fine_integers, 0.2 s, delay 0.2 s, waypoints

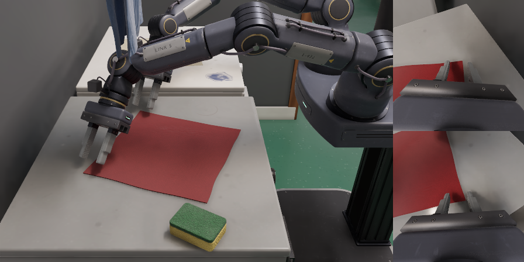R 656 119 36, 25 53 -81, 87 -49 -6, 41. L 744 369 36, 31 64 -70, 87 -49 -6, 42. Camera 504 1103 590, 0 -83 -55, -100 0 0
65643,11874,3581,-23362,-13307,-7175,4143,74437,36904,3616,-22205,-12649,-8829,4208

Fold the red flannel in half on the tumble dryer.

66061,12508,1490,-23361,-13312,-7158,4143,74786,37573,1506,-22205,-12647,-8813,4208
